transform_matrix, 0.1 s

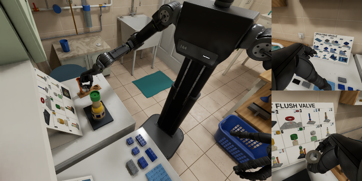R 514 -407 1027, 52 29 -81, 48 -88 0, 23, tips 13 13 105, 12 62 105, 5 37 53, -8 33 49, -18 34 44. L 463 280 1257, 21 -61 -77, -94 -34 1, 81, tips 13 10 103, 18 -89 104, 3 -90 105, -11 -90 102, -24 -88 86. Base. Camera 750 148 1581, -56 -42 -71, -67 74 9
right matrix: 0.706 0.484 0.517 0.514 0.391 -0.875 0.285 -0.407 0.591 0.001 -0.807 1.027; gripper: 0.023; thumb: 0.013 0.013 0.105; index: 0.012 0.062 0.105; middle: 0.005 0.037 0.053; ring: -0.008 0.033 0.049; little: -0.018 0.034 0.044
left matrix: 0.264 -0.940 0.215 0.463 -0.719 -0.341 -0.605 0.280 0.642 0.006 -0.766 1.257; gripper: 0.081; thumb: 0.013 0.010 0.103; index: 0.018 -0.089 0.104; middle: 0.003 -0.090 0.105; ring: -0.011 -0.090 0.102; little: -0.024 -0.088 0.086
base: 0.000 0.000 0.000

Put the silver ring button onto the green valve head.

right matrix: 0.640 0.605 0.473 0.517 0.489 -0.796 0.356 -0.374 0.592 0.004 -0.806 1.079; gripper: 0.008; thumb: 0.014 0.026 0.103; index: 0.014 0.050 0.103; ring: -0.008 0.034 0.048; little: -0.018 0.035 0.043
left matrix: 0.265 -0.940 0.215 0.463 -0.720 -0.341 -0.605 0.280 0.642 0.005 -0.767 1.257
